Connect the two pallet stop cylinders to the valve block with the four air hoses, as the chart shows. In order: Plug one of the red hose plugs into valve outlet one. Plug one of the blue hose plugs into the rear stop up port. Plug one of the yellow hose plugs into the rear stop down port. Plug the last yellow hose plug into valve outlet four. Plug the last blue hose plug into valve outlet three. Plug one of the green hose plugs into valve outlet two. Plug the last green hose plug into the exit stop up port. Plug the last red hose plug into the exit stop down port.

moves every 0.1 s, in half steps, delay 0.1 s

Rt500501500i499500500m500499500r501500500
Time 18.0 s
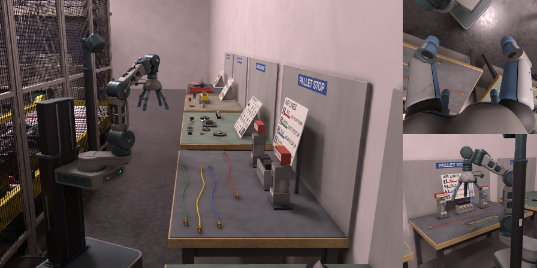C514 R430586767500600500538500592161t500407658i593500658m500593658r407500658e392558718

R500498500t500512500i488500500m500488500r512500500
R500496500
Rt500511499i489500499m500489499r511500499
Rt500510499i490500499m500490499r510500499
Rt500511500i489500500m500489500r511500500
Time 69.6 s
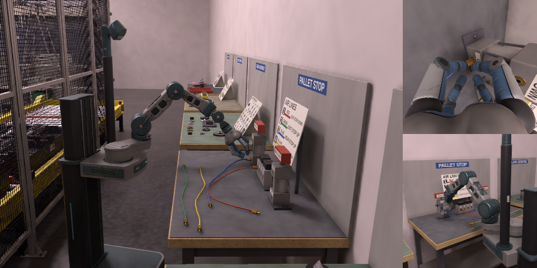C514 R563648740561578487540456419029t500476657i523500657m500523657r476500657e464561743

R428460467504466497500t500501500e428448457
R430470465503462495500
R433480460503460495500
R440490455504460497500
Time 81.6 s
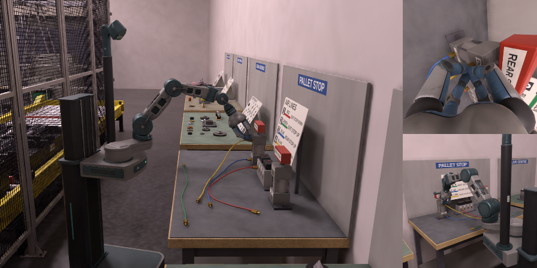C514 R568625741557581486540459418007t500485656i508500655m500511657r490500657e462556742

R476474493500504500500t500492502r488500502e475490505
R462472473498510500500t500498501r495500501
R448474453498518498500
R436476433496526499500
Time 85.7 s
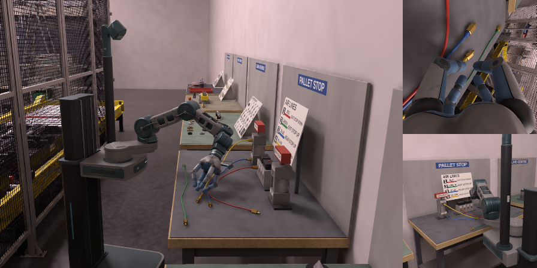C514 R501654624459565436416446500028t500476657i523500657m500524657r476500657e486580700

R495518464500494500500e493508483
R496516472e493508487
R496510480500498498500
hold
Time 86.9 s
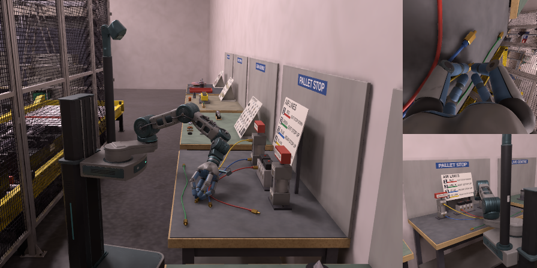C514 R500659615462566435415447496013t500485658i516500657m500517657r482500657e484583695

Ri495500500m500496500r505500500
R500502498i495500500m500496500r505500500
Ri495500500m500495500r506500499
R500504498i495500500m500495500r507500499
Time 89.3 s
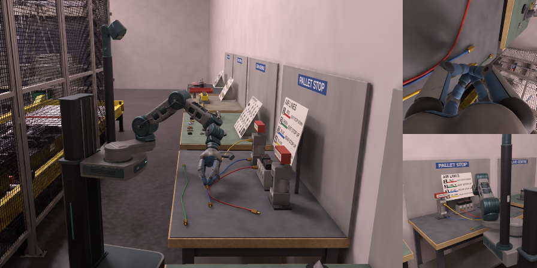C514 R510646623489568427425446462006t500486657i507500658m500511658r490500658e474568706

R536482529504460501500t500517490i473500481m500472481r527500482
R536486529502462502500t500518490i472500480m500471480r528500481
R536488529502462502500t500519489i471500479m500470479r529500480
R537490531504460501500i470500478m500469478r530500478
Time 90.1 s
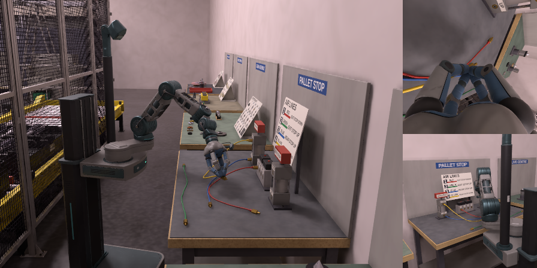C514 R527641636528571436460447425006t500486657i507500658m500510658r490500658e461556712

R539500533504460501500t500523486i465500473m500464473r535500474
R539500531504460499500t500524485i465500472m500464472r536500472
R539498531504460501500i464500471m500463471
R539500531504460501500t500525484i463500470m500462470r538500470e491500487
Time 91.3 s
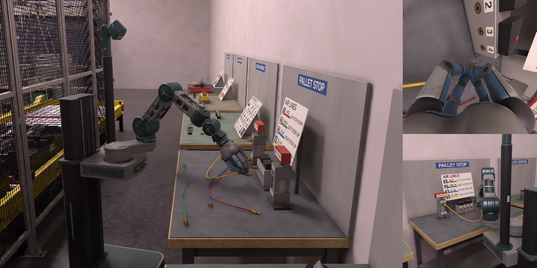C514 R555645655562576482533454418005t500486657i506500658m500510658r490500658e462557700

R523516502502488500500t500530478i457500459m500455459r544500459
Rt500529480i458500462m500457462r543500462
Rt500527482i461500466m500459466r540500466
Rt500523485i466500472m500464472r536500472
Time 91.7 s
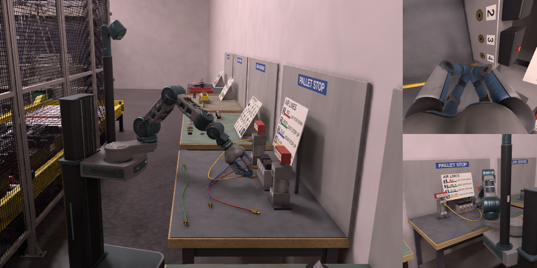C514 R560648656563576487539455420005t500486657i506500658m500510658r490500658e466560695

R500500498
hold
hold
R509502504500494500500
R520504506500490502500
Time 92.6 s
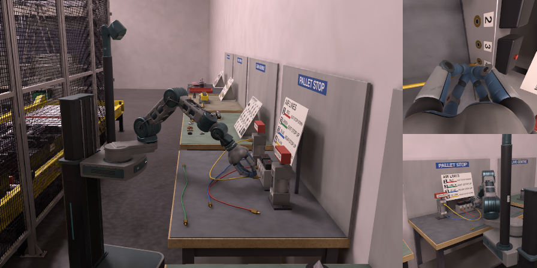C514 R565649657563577492545455423006t500486657i506500658m500510658r490500658e469563693

R516500499
R514500499
R512500500500500498500
R512500500t500525484i464500470m500462470r538500470
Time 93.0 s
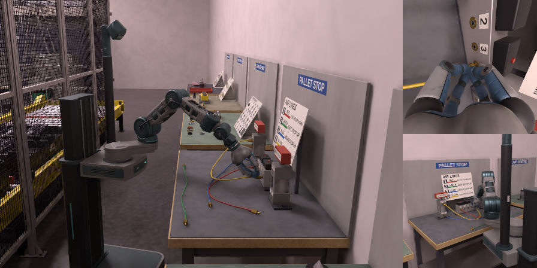C514 R568649657563578493546456423006t500486657i506500658m500510658r490500658e472564692

R512500500t500528481i460500465m500458465r541500465
R510500500t500530478i457500459m500455459r544500459
Rt500532477i456500457m500454457r546500457
hold
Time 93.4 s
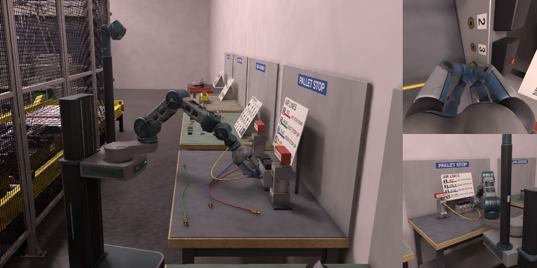C514 R569649657563577493546456423005t500486657i506500657m500510658r490500658e472565692

hold
R512500500
R520500500
R525500501
R529500500
R529500500
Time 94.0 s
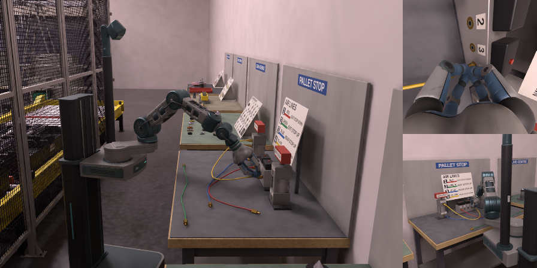C514 R569649657562578493546456423005t500486657i506500657m500510658r490500658e473565692

R524500499
R527500501
R525500501
R518500500
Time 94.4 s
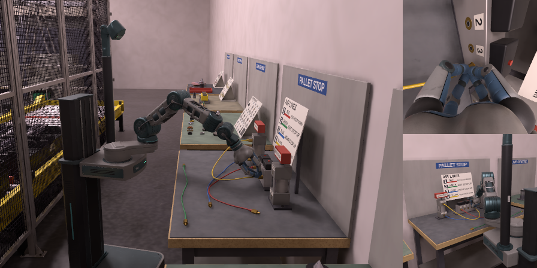C514 R570649657562578493547457423005t500486657i506500657m500510658r490500658e474566691

R510500500
R502500500
R496500501
R496500499
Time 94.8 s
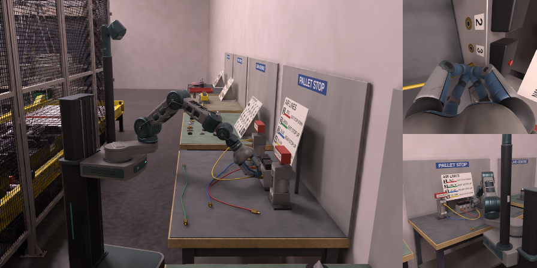C514 R570649657563577493546455423005t500486657i506500657m500510658r490500658e473565692

R496500499t500530479i458500461m500456461r544500461
Ri457500460m500455460r544500460
Rt500531477i456500457m500454457r546500457
hold
R498500498t500528480i460500463m500458462r542500462
R502500500t500515490i480500482m500477481r523500481
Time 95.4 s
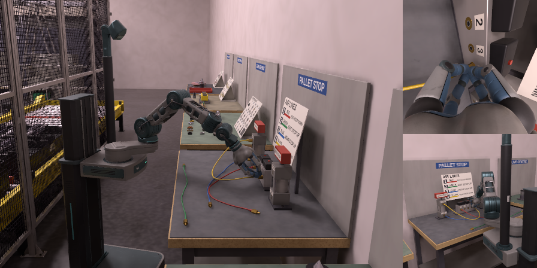C514 R570649658564577493545455423005t500486657i506500657m500510658r490500658e473565692

R502498500t500497498i507500497m500503496r497500496
Rt500491501i517500501m500513500r487500500
R494488499t500490502i516500502r485500501
R483478497500502500500t500491502r488500502
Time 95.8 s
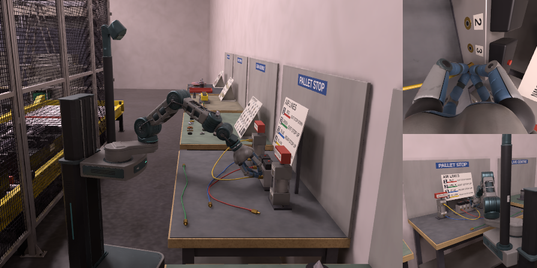C514 R570648657563577492545455423017t500481656i515500656m500517656r484500656e473565692

R470470492500508500500t500497501r495500501
R455472487498520500500
R445476480496530499500t500501500
R440480475496536499500r501500500e462478544
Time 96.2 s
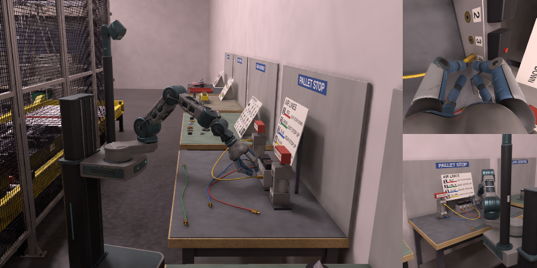C514 R563643655562577486538454419029t500476658i523500658m500523658r476500658e468560695

R441484471498538498500
R443490471496540499500
R447494470496540499500
R451498469496540499500
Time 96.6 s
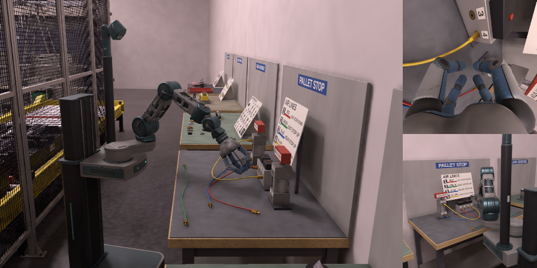C514 R550640649557575467513452413028t500476658i523500658m500523658r477500657e461556703

R453500469496540499500
R455502468496540499500
R455502468495540497500
R455504470495538497500
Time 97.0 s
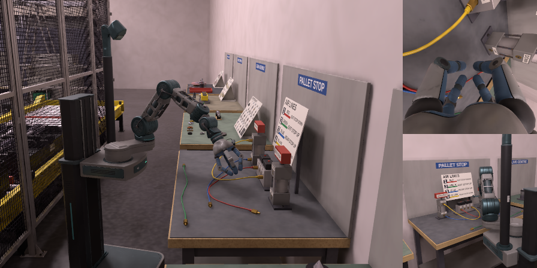C514 R540640642547573450488450414028t500476658i523500658m500523658r477500657e459555708

R457504468496540499500
R457504470496540499500
R459504469496540499500
R457504470496538499500
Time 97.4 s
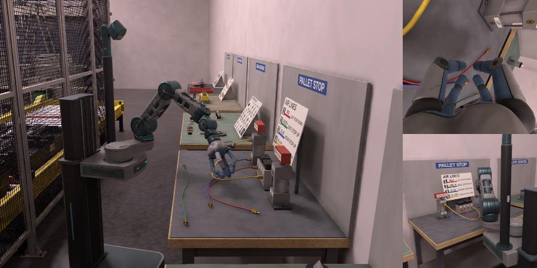C514 R530640635532571437463448423028t500476658i523500658m500523658r477500657e460556710

R457506468496538499500
R459508467496540499500
R459510467496540499500
R460512465495540497500
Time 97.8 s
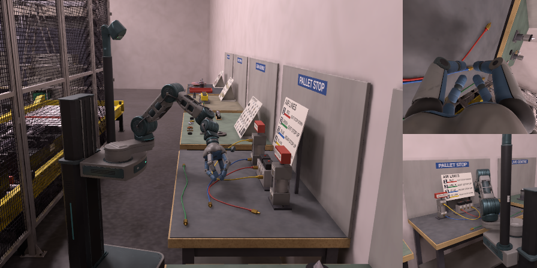C514 R521642628514569429442447438028t500476658i523500658m500523658r477500657e464559710

R464516464495538497500
R466524464496538499500
R474532462496538499500
R480538461496534499500
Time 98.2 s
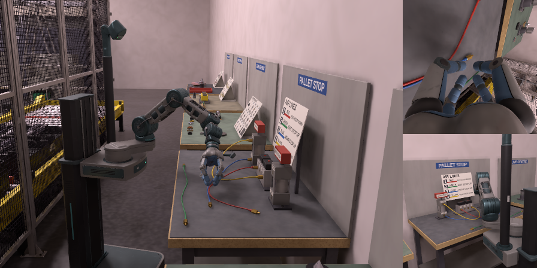C514 R513646620494567426427447458028t500476658i523500658m500523658r477500657e471565706

R489540465498528498500
R495536475498520498500
R499524484498512500500
hold
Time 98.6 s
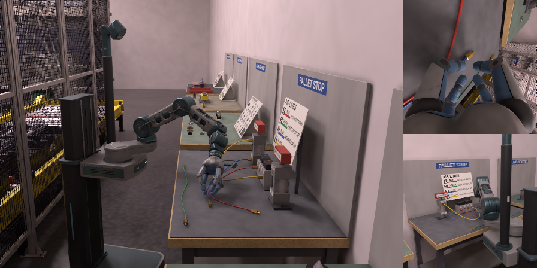C514 R510654614481566427420447473028t500476658i523500658m500523658r477500657e480575699

hold
R500500500
hold
R502502498
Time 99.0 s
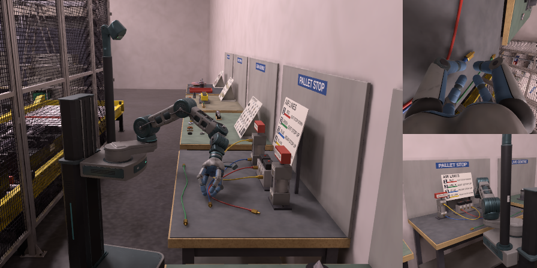C514 R510654614480565427420447474028t500476658i523500658m500523658r477500657e481576698

R501506485500498500500
R503512475500496500500
R504516467500496500500
R504516469500496498500
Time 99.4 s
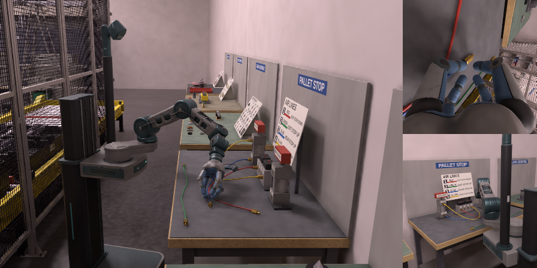C514 R511656610481565427420446473028t500476658i523500658m500523658r477500657e481577696

R503514475
R503508483500498500500e500514492
R502504491
Rt500505500i495500500m500494500r505500500
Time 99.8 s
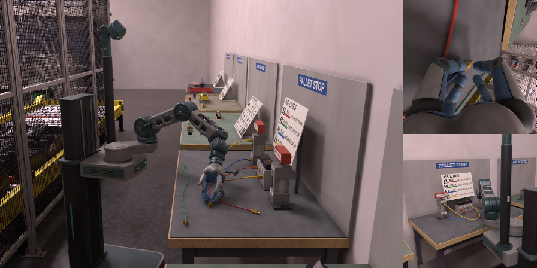C514 R511658605482565426420447472028t500476658i523500658m500523658r477500657e482580692

R500502500
R500504500t500505500i495500500m500494500r505500500
Rt500506500i494500500m500494500r505500500
R500504500t500505500i495500500m500494500r505500500
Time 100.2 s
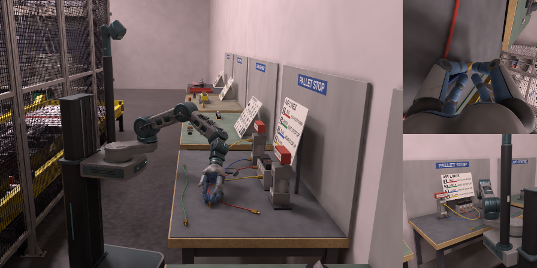C514 R511659605483565426420447471018t500481658i518500658m500517658r481500658e482581692

R500504500i494500500m500494500r505500500
R500504500t500499500i494500500m500494500r506500500
R500504500i494500500m500494500r506500500
Ri494500499m500494499r507500499
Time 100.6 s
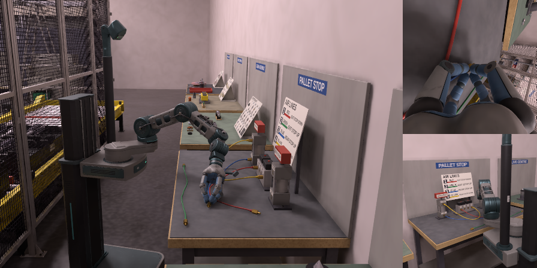C514 R511659605483565426420447471009t500484658i512500658m500511658r485500659e482581692

Ri493500499r508500499
R500504498t500506497i489500494m500489494r512500494
Rr511500494
R500504498t500507497m500488494r511500494
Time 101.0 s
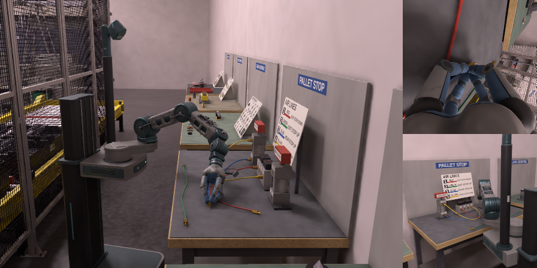C514 R511660605483565426420447471007t500484657i510500659m500510659r488500659e482581692

R500504500
hold
hold
R500504498
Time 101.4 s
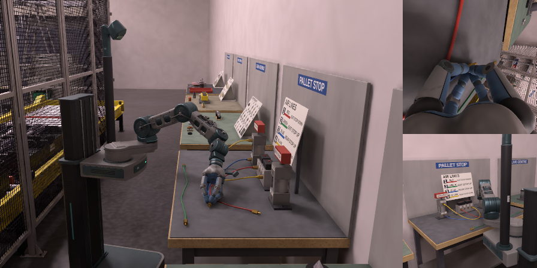C514 R511660605483565426420447472006t500485657i510500658m500510659r488500659e482581692

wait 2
R500500498t500503499i495500497m500494497r505500497
R500498498t500499500i499500500m500500499r501500500
R500494498t500498500i502500500m500502500r498500500
R500490500t500496500i504500500m500504500r496500500
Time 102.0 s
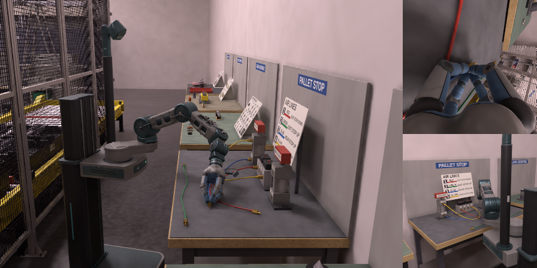C514 R511659605483565426420447471008t500484657i511500659m500511659r487500659e482581692

R500486508t500490500i512500499m500514499r487500499
R498482519m500512499r488500498
R495480536t500497500r492500499
R495480546r498500499
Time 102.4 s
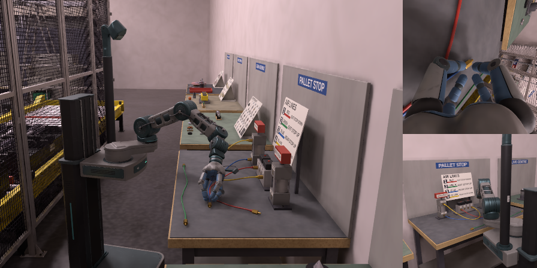C514 R511656608483565426420447471029t500474657i521500658m500522658r476500658e481579694

R497486535
Rr501500500
hold
hold
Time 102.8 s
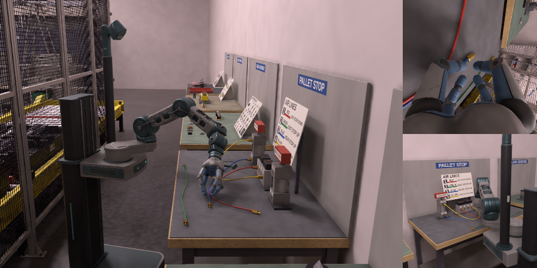C514 R510654613483565426420447471029t500477657i524500658m500524658r476500658e480576699

R500500502m500499499
hold
R500502498
R501506485500504500500
R503512473500510500500
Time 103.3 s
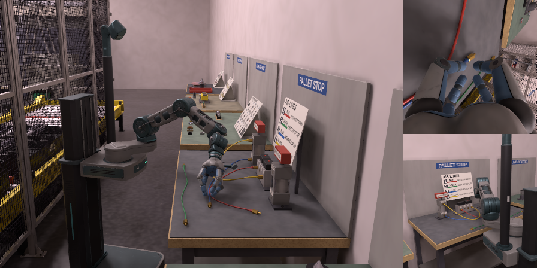C514 R510654613483565426420447471028t500477657i524500658m500523657r476500658e480576699

R503516463500510500500
R503516465500508500500
R501512473500506500500
R500508482
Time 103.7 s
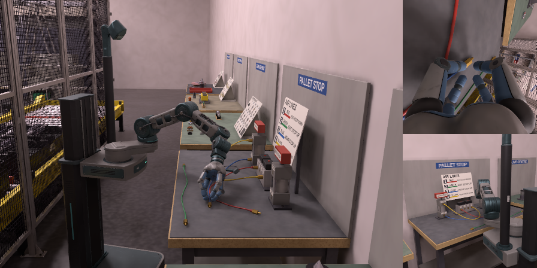C514 R511657607478565428419447477027t500477657i524500658m500523657r476500658e484581693

R500504490
Rt500505500i494500500m500496500r505500500
R500502500
R500504500t500505500i494500500r505500500
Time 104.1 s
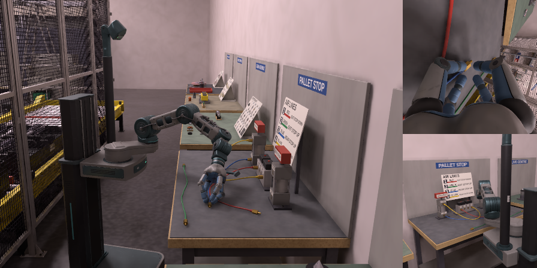C514 R511658604477565428418447478026t500477657i523500658m500523657r477500658e484583690

R500504500t500505500i494500500m500496501r506500500
R500504500t500505500i494500500m500496500r505500500
R500504500t500505500i494500500m500495500r506500500
R500504500t500499500i494500500m500495500r506500500
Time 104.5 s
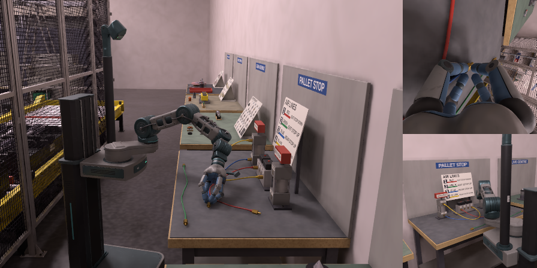C514 R511659604477565428418447478015t500483658i515500658m500518658r483500658e485583690

R500504500i494500499m500495500r507500499
Ri494500499m500495500r507500499
Rm500495500r508500499
R500504500m500494500r505500499
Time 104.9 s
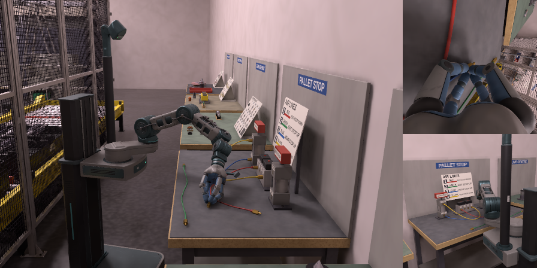C514 R511659604477565428418447478011t500483658i510500658m500513658r488500659e485583690

Ri496500499m500493499r502500499
Rt500506497i490500495m500490494r511500494
R500504498t500507497i489500494m500489493
hold
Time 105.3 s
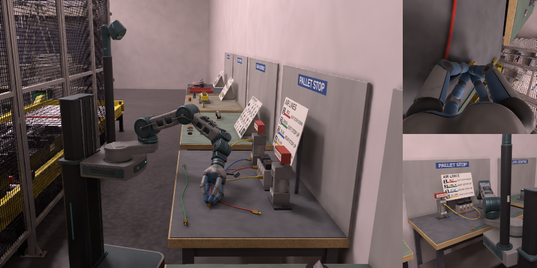C514 R511659605477565428418447478010t500483657i509500659m500512660r489500659e485583690

hold
Rt500506497i490500494m500488494r511500494
Rt500507497i489500494m500487493r513500493
Rt500508497i487500493m500486493r514500493
Rt500509496i486500492m500485492r515500492
Ri485500492m500483491r516500491
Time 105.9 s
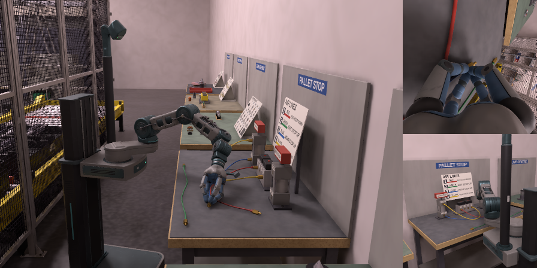C514 R511660605477565428418447478009t500484657i508500658m500512658r491500658e485583690

Rt500510495i484500491m500482490r517500490
R500494500t500511494i483500489m500481489r518500489
R500476500500498500500i482500489m500480488r520500488
R506458509500490500500t500512494i481500488m500479487r521500487
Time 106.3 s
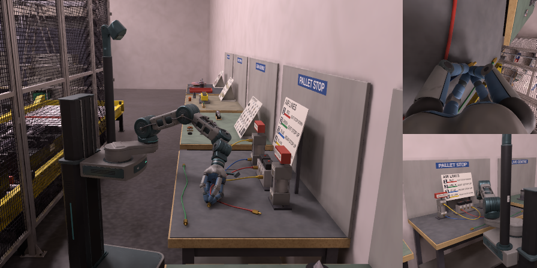C514 R511659605477565428419447477008t500485657i507500657m500512658r491500658e485583690

R513448524502480500500t500513493i480500487m500478486r522500486
R520448537502470502500i479500487m500477486r523500486
R525450542502464502500t500514493i478500486m500476485r524500485
R525456544505462503500t500515492i477500485m500475484r525500484
